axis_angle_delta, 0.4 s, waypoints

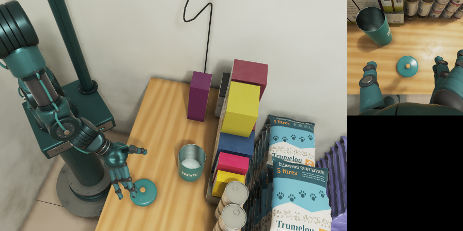R 455 167 195, 47 45 -76, 72 -69 3, 126, tips 0 -76 144, 35 103 129, 12 74 147, -12 74 147, -35 103 129. Camera 875 46 1157, -47 30 -83, 53 85 1

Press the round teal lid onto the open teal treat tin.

position: 1.9 -0.7 -11.2; rotation: 0.05 -0.58 0.81 5.2; thumb: 0.0 0.0 0.0; index: 0.0 -0.1 0.1; middle: 0.0 0.0 0.0; ring: 0.0 0.0 0.0; little: 0.0 -0.1 0.1
